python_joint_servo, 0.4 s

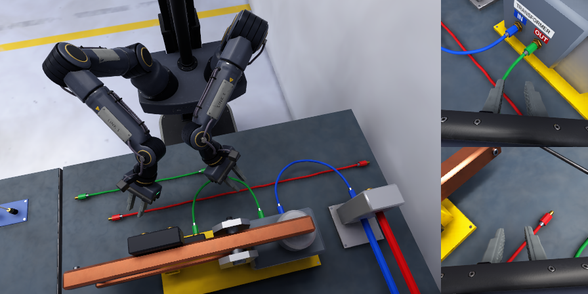R joints 10 37 27 94 -85 63 99, 598 -267 99, 46 -44 -77, -69 -72 0, 30. L joints -31 48 2 79 -65 69 104, 595 67 128, 48 45 -75, 69 -73 0, 30. Torso joints 466. Base. Camera 859 -45 1005, -41 9 -91, 22 97 -1
right.servo_j([0.176, 0.650, 0.476, 1.633, -1.487, 1.106, 1.733])
right.gripper.move(0.030)
left.servo_j([-0.536, 0.834, 0.034, 1.372, -1.126, 1.211, 1.808])
left.gripper.move(0.030)
torso.move(0.466)
base.move(0.000, 0.000, 0.000)

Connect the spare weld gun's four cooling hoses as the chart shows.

right.servo_j([0.285, 0.595, 0.386, 1.676, -1.448, 1.198, 1.970])
left.servo_j([-0.679, 0.986, 0.006, 1.161, -0.925, 1.567, 2.103])
